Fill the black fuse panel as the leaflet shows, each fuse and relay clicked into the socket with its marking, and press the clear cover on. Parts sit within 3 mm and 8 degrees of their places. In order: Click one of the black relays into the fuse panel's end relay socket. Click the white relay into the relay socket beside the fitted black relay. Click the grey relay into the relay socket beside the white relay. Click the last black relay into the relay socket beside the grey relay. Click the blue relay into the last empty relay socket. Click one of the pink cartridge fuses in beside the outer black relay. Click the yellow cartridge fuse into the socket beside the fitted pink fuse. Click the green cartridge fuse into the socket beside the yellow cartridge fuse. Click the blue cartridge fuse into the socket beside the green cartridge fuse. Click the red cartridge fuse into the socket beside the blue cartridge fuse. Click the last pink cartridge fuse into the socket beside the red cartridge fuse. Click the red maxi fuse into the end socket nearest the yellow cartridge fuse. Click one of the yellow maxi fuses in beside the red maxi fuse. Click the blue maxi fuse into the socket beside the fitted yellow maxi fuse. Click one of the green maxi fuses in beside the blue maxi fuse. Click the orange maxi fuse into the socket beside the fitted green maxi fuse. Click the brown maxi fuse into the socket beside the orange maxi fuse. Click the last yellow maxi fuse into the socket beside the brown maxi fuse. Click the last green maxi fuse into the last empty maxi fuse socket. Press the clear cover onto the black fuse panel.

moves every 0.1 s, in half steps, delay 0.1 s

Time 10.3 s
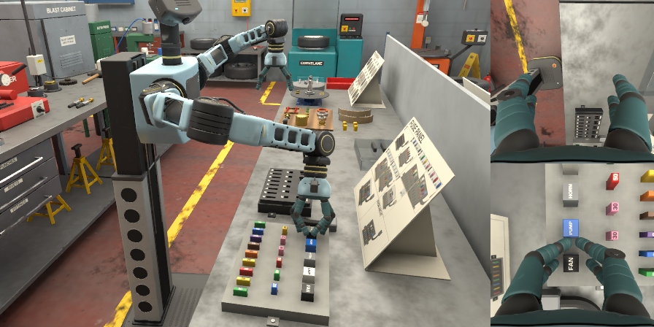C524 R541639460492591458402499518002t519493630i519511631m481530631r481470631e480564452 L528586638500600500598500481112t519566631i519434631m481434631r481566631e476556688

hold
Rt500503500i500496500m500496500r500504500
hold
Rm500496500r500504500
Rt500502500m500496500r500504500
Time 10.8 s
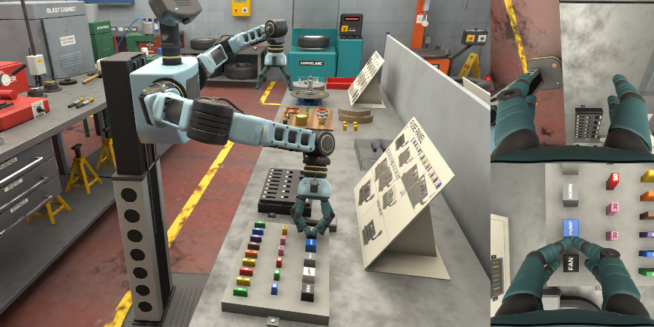C524 R541639460492591458402499518000t519494631i519507632m481527631r481473631e480564452 L528586638500600500598500481112t519566631i519434631m481434631r481566631e476556688

Rm500496500r500504500
Rm500496500r500504500
Rm500496500r500504500
Ri500497499m500496500r500504500
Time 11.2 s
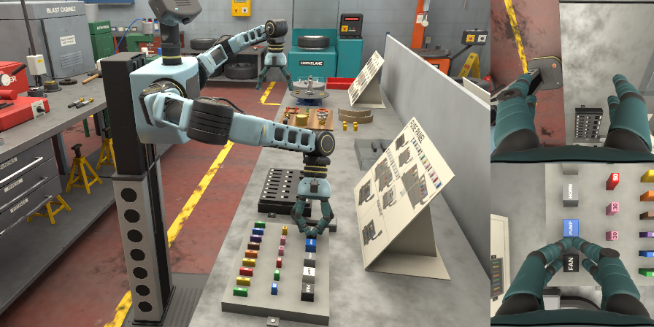C524 R541639460492591458402499518000t519494632i519507632m481523631r481477631e480564452 L528586638500600500598500481112t519566631i519434631m481434631r481566631e476556688

Rm500496500r500504500
Rm500496500r500504500
Rm500496500r500499500
Rt500504498i500494497m500497499r500504499
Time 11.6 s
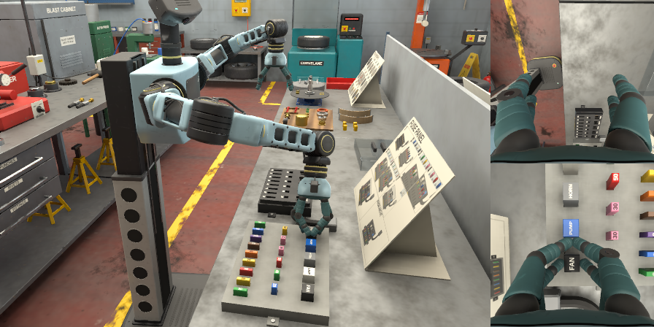C524 R541639460492591458402499518000t519494632i519507632m481519631r481480631e480564452 L528586638500600500598500481112t519566631i519434631m481434631r481566631e476556688

Rt500513493i500480489m500483493r500518493
Rt500522487i500467478m500469484r500533484
Rt500528480i500460466m500460473r500541473
Rt500527481i500460466m500461474
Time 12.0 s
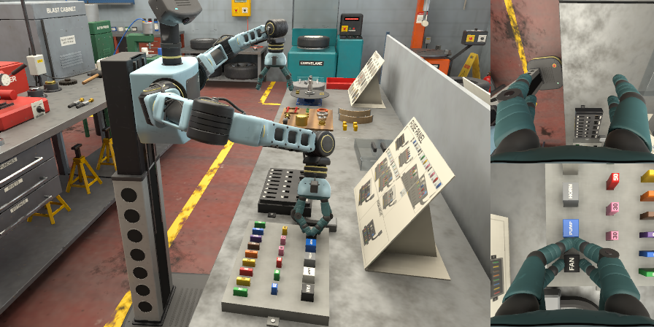C524 R541639460492591458402499518000t519496630i519505631m481517630r481482630e480564452 L528586638500600500598500481112t519566631i519434631m481434631r481566631e476556688

hold
Rr500540474
R497496501
R497480501
R497458501
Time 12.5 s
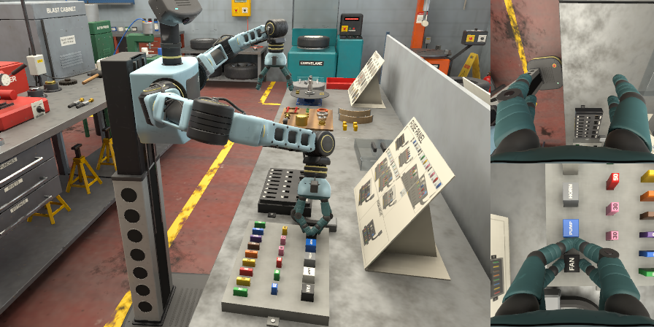C524 R541639460492591458402499518000t519496630i519505631m481516630r481482630e480564452 L528586638500600500598500481112t519566631i519434631m481434631r481566631e476556688

R499434508
R499422522e498470504
R503426554e516464518
R505440585e533470529
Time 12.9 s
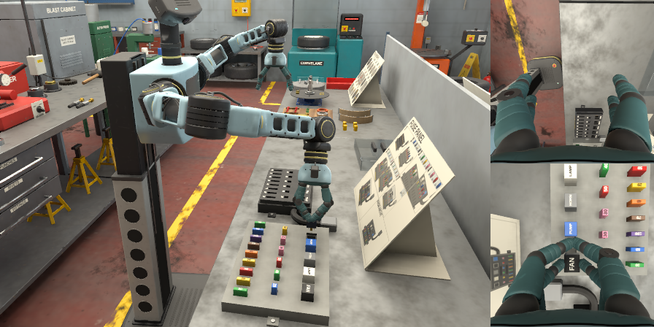C524 R541628462492591459402500518000t519496630i519505631m481516630r481482630e478561452 L528586638500600500598500481112t519566631i519434631m481434631r481566631e476556688

R507462610e549478543
R508480623
R508494628500500500500
R506498629
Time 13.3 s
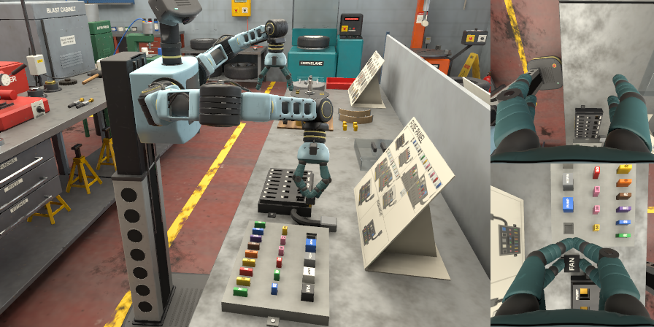C524 R543622481492590458402500518000t519496630i519505631m481516630r481482630e485556458 L528586638500600500598501481112t519566631i519434631m481434631r481566631e476556688

R506500629
R506500629
R507500629
R507500629
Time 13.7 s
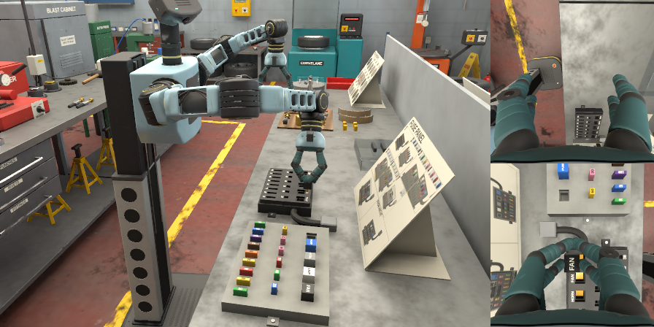C524 R544622503492590457402500518000t519496630i519505631m481516630r481482630e495556470 L528586638500600500598500481112t519566631i519434631m481434631r481566631e476556688

R507500629
R506500629
R506500629e535504606
R505502624
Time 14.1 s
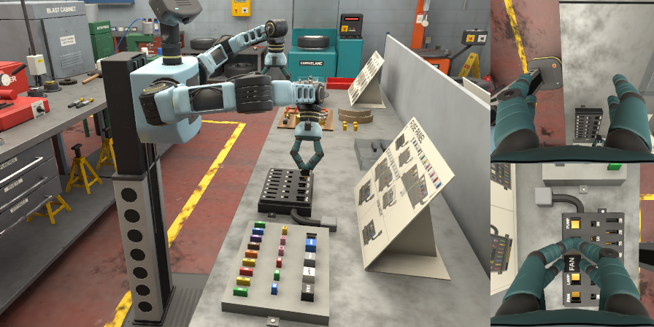C524 R545622525491590458402499518000t519496630i519505631m481516630r481482630e504557486 L528586638500600500598500481112t519566631i519434631m481434631r481566631e476556688

R506504612
R505508594
R502512566
R501516544
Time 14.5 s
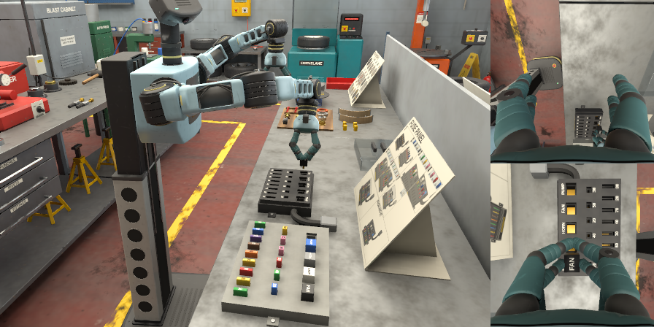C524 R546623544491590458402499518000t519496630i519505631m481516630r481482630e508559504 L528586638500600500598500481112t519566631i519434631m481434631r481566631e476556688

R499516522
R499514508
R497510501
R498508499
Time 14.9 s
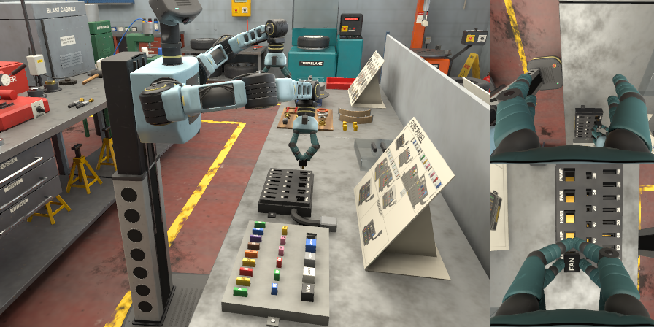C524 R547626548492590458402499518000t519496630i519505631m481516630r481482630e508561509 L528586638500600500598500481112t519566631i519434631m481434631r481566631e476556688

hold
hold
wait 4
R497498497
hold
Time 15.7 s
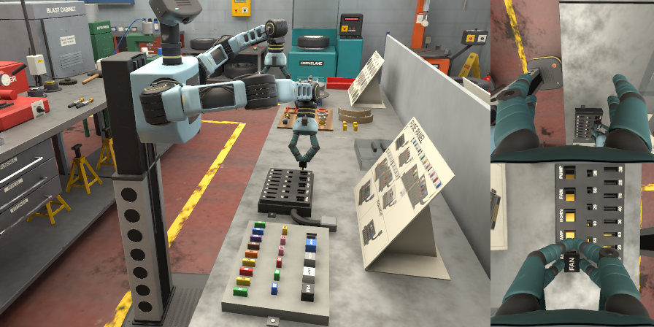C524 R547626548492590458402500518000t519496630i519505631m481516630r481482630e508562509 L528586638500600500598500481112t519566631i519434631m481434631r481566631e476556688

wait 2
R500502496
R502508494
R502514494
R502518496
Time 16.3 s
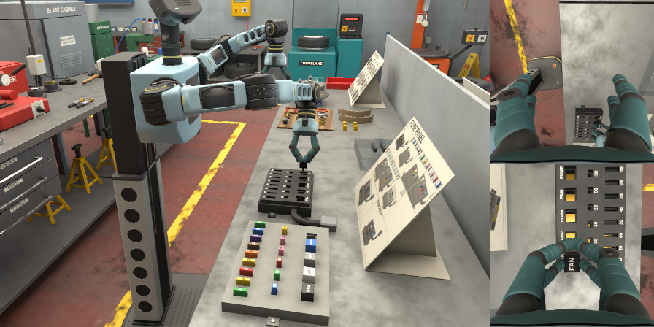C524 R547627548492590458402500518000t519496630i519505631m481516630r481482630e508562509 L528586638500600500598500481112t519566631i519434631m481434631r481566631e476556688

R501516498
R499512497
hold
R497504497
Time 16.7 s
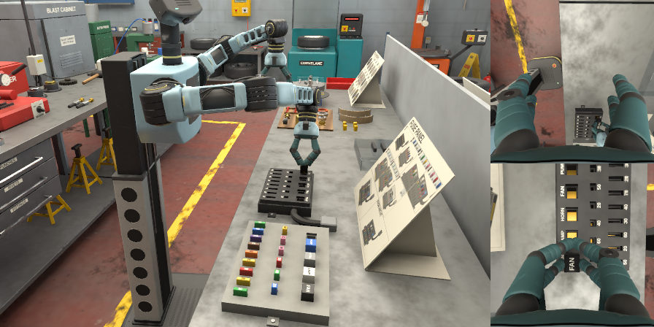C524 R548630548492590458402500518000t519496630i519505631m481516630r481482630e508563510 L528586638500600500598500481112t519566631i519434631m481434631r481566631e476556688

hold
R496502498
hold
hold
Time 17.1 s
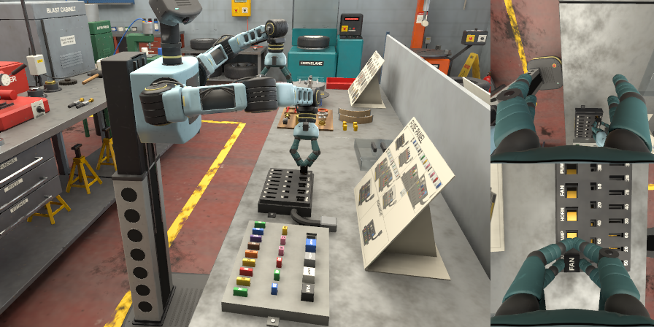C524 R548631548492590458402500518000t519496630i519505631m481516630r481482630e508564510 L528586638500600500598500481112t519566631i519434631m481434631r481566631e476556688

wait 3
R498500499
R500502500
R498504499
R498508499
R496514498
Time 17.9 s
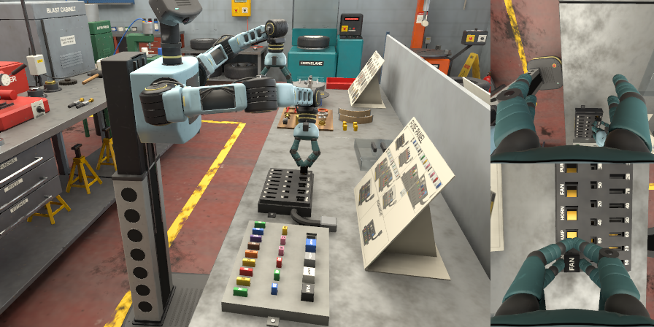C524 R548631548492590458402500518000t519496630i519505631m481516630r481482630e509564510 L528586638500600500598500481112t519566631i519434631m481434631r481566631e476556688

R496518498
R497520497
R499522497
R499518497
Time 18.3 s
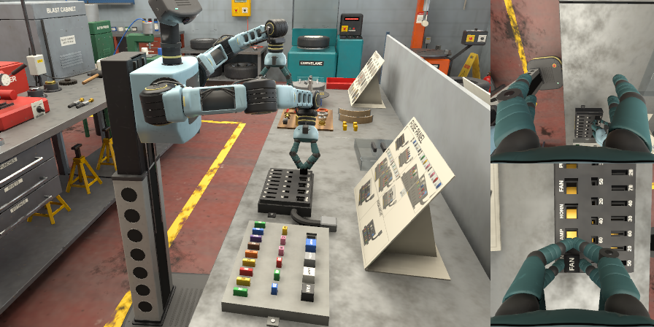C524 R548633548492591458402500518000t519496630i519505631m481516630r481482630e509565510 L528586638500600500598500481112t519566631i519434631m481434631r481566631e476556688

R499516497
R498506495
R497496497
hold
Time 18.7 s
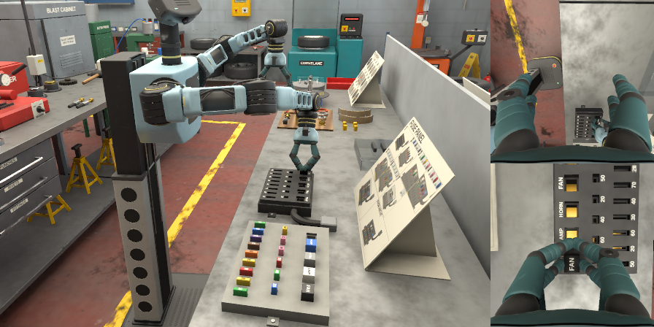C524 R548635548492591458402500518000t519496630i519505631m481516630r481482630e509566511 L528586638500600500598500481112t519566631i519434631m481434631r481566631e476556688

hold
R497496497
hold
hold
Rt500525484m500497497r500504497
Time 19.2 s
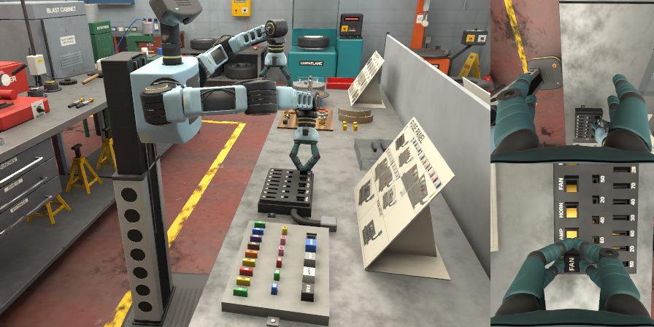C524 R548635548492590458402500518000t519496630i519505631m481516630r481482630e509566510 L528586638500600500598500481112t519566631i519434631m481434631r481566631e476556688

Rm500509499r500490499
Rr500491499
Rm500509499r500490499
Rt500525484m500508500r500494500
Rm500503501r500498501
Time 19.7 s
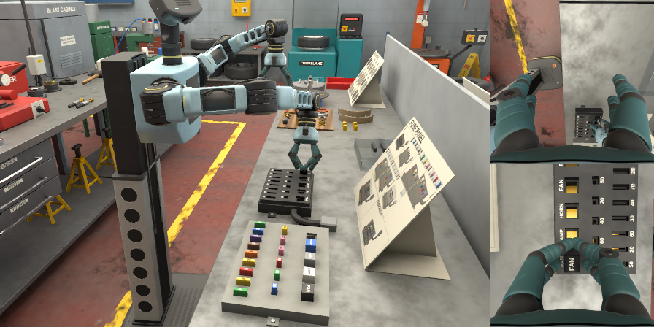C524 R548634548492590458402500518000t519496630i519505631m481524629r481474629e509566510 L528586638500600500598500481112t519566631i519434631m481434631r481566631e476556688

Rm500500502r500501502
hold
Rr500502501
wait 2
R499484497
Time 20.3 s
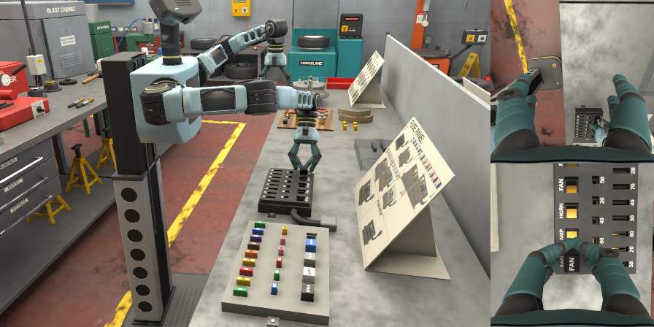C524 R548634548492590458402500518000t519496630i519505631m481527631r481473631e509566510 L528586638500600500598500481112t519566631i519434631m481434631r481566631e476556688

R499468493
R495458472
R491458446
R487470409
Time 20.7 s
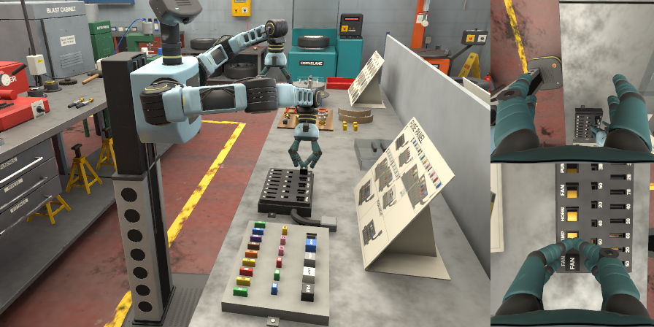C524 R548630547492590458402500518000t519496630i519505631m481527631r481473631e508563508 L528586638500600500598500481112t519566631i519434631m481434631r481566631e476556688

R483484384
R481496368
R481500363
R481502363
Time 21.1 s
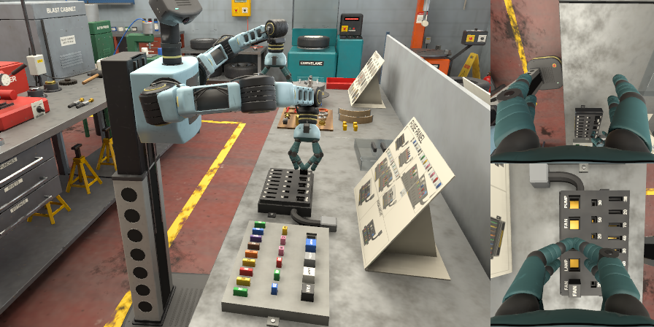C524 R546627529493591459402500518000t519496630i519505631m481527631r481473631e506559492 L528586638500600500598500481112t519566631i519434631m481434631r481566631e476556688

R481502363
R481502361
R481502361
R479504361
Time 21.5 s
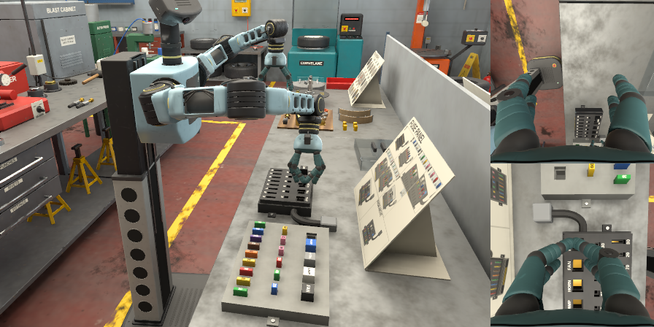C524 R543627506493591459402500518000t519496630i519505631m481527631r481473631e498558473 L528586638500600500598500481112t519566631i519434631m481434631r481566631e476556688

R481502361e436498427
R481502363
R481502363
R481502363
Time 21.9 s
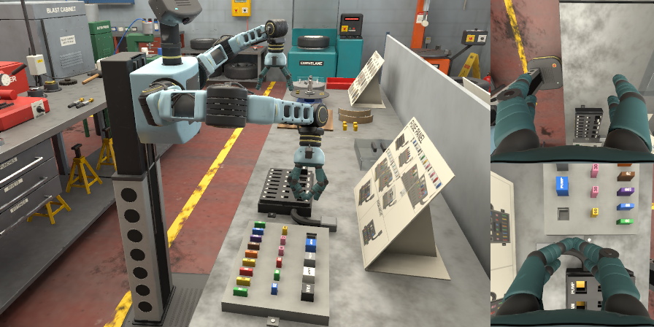C524 R541628483492591459402500518000t519496630i519505631m481527631r481473631e487558459 L528586638500600500598500481112t519566631i519434631m481434631r481566631e476556688

R481504363
R481502363
R481502363
R481502363e449512472
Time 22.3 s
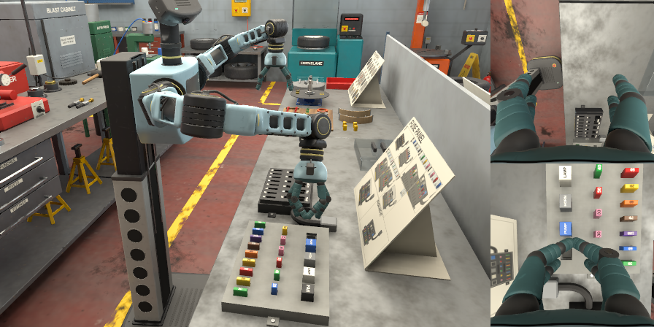C524 R538628459492591459402499518000t519496630i519505631m481527631r481473631e475560450 L528586638500600500598500481112t519566631i519434631m481434631r481566631e476556688

R482504364e453506478
R482506364
R483512368
R484522386
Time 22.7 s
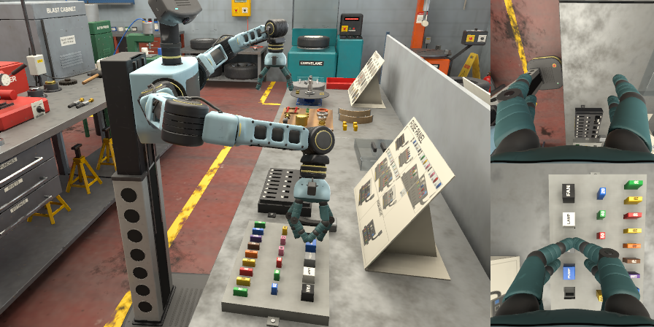C524 R535629436492591459402499518000t519496630i519505631m481527631r481473631e466562445 L528586638500600500598500481112t519566631i519434631m481434631r481566631e476556688

R486532411
R491538444
R496538474
R499530493
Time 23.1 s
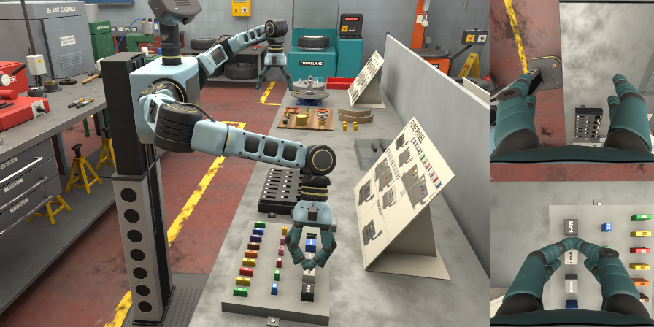C524 R533634420491591459402499518000t519496630i519505631m481527631r481473631e464565444 L528586638500600500598500481112t519566631i519434631m481434631r481566631e476556688

R498520499
R497512501
hold
R499504502
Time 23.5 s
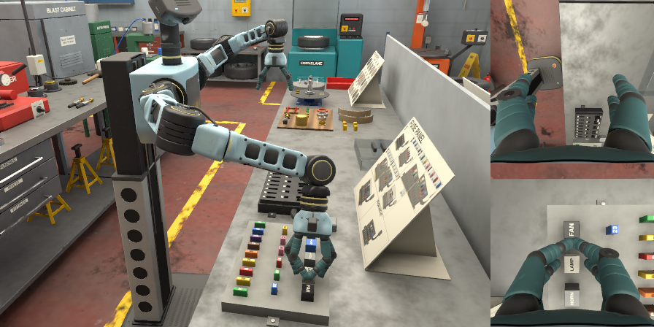C524 R533639418492591458402499518000t519496630i519505631m481527631r481473631e465566444 L528586638500600500598500481112t519566631i519434631m481434631r481566631e476556688

hold
hold
hold
hold
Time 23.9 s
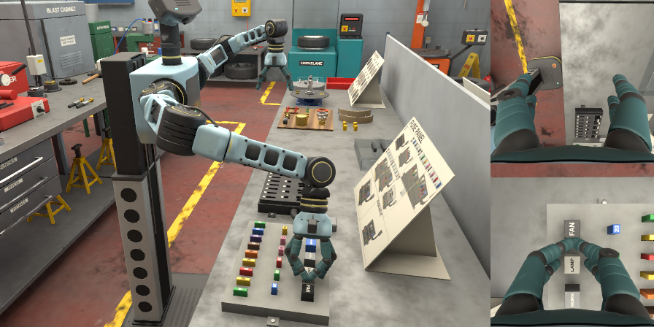C524 R534639419492591458402500518000t519496630i519505631m481527631r481473631e465566444 L528586638500600500598500481112t519566631i519434631m481434631r481566631e476556688

hold
hold
R497498503
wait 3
Rt500508497i500476486m500496500r500505500
Rt500500501i500499500
Rm500496500r500505500
Rm500496500r500505500
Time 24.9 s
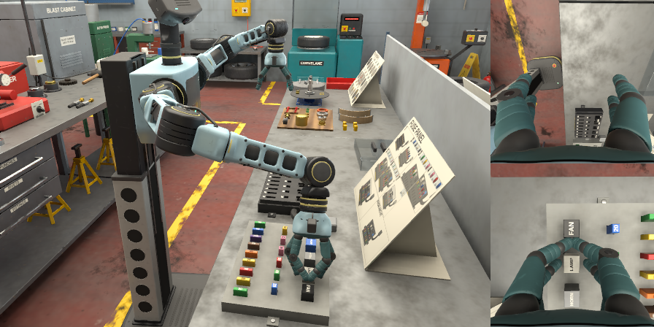C524 R533639419492591458402500518000t519494631i519506631m481524631r481476631e465566444 L528586638500600500598500481112t519566631i519434631m481434631r481566631e476556688

Rm500496500r500505500
Rm500496500r500505500
Rm500496500r500502500
Rm500499500r500499500
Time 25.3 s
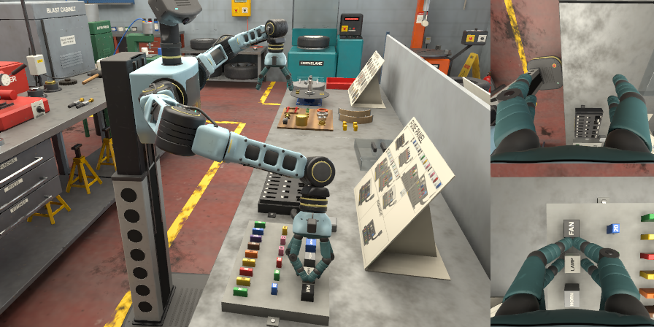C524 R533639419492591458402500518000t519494632i519507632m481520631r481481631e465566444 L528586638500600500598500481112t519566631i519434631m481434631r481566631e476556688

R497488501t500511495i500483492m500486496r500515495
R497468501t500520488i500469480m500471486r500531485
R499444508t500528480i500459465m500460474r500542472
R502422520i500459465m500460473r500541472
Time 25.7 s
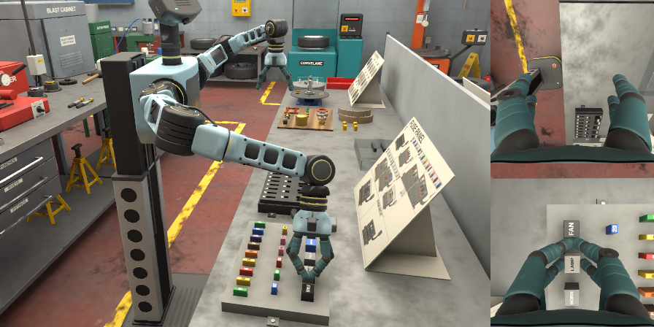C524 R533638419492591458402500518000t519496631i519506632m481518631r481483631e464566444 L528586638500600500598500481112t519566631i519434631m481434631r481566631e476556688

R505422550
R509438585
R512460614e525474513
R513480632
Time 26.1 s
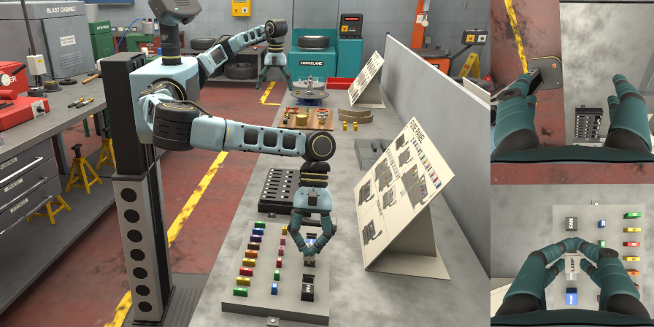C524 R534626426492591458402500518000t519497630i519506632m481518630r481483631e463563444 L528586638500600500598500481112t519566631i519434631m481434631r481566631e476556688

R514490639
R513498641
R513500643
R511500642
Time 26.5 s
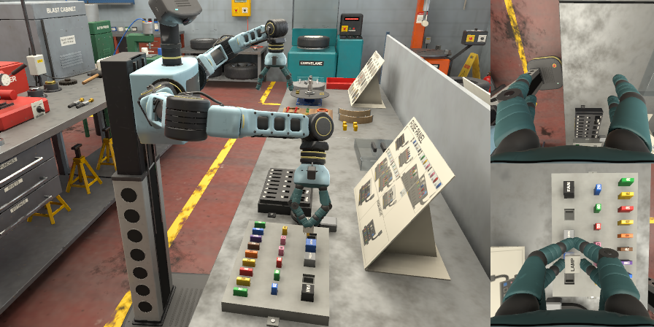C524 R537623448492590458402500518000t519497630i519506632m481518630r481483631e470560447 L528586638500600500598501481112t519566631i519434631m481434631r481566631e476556688

R513500643
R513500641
R513500641e577486564
R513500641
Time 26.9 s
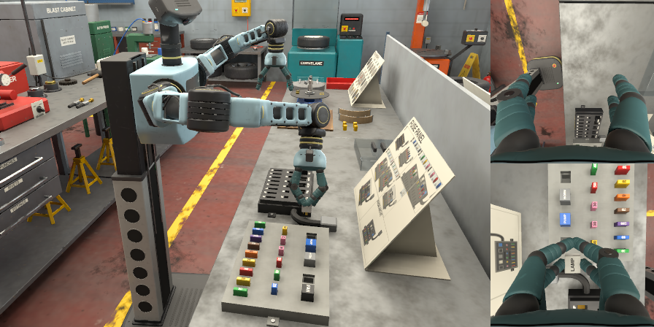C524 R540623475492590457402500518000t519497630i519506632m481518630r481483631e484557457 L528586638500600500598500481112t519566631i519434631m481434631r481566631e476556688

R513500643
R513502643
R513502643
R513502641
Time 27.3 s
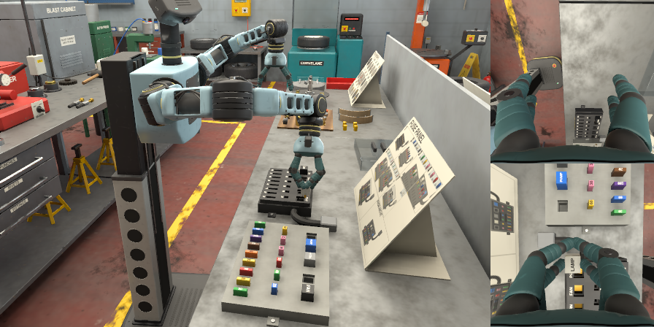C524 R542623496492590457402500518000t519497630i519506632m481518630r481483631e493556467 L528586638500600500598500481112t519566631i519434631m481434631r481566631e476556688

R513502641
R512504640
R509510630
R508518612
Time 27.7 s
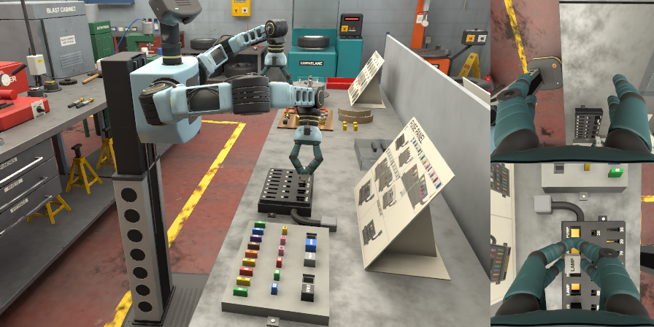C524 R544623520492590457402499518000t519497630i519506632m481518630r481483631e503557484 L528586638500600500598500481112t519566631i519434631m481434631r481566631e476556688

R506526581
R503534549
R499532522
R498526506
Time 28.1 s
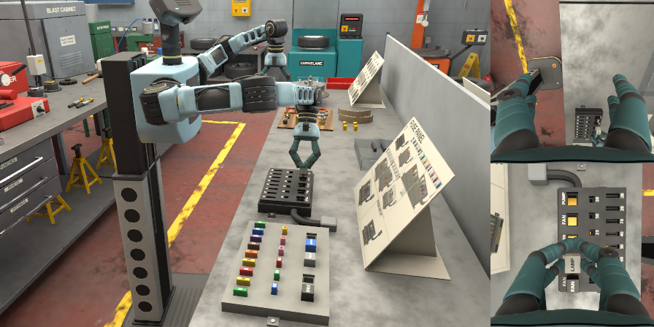C524 R546627536491590458402499518000t519497630i519506632m481518630r481483631e507561497 L528586638500600500598500481112t519566631i519434631m481434631r481566631e476556688

R497518501
hold
R498506499
hold
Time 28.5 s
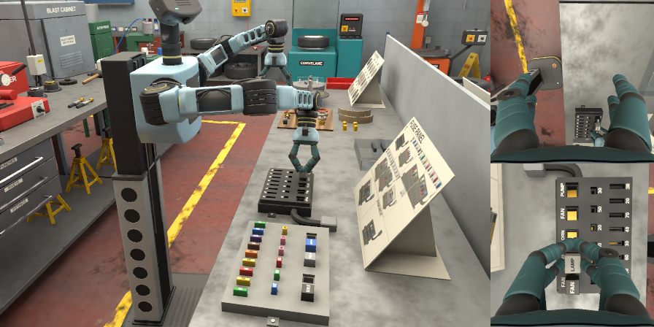C524 R546631537492590458402500518000t519497630i519506632m481518630r481483631e508563498 L528586638500600500598500481112t519566631i519434631m481434631r481566631e476556688

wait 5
R497500497
hold
hold
hold
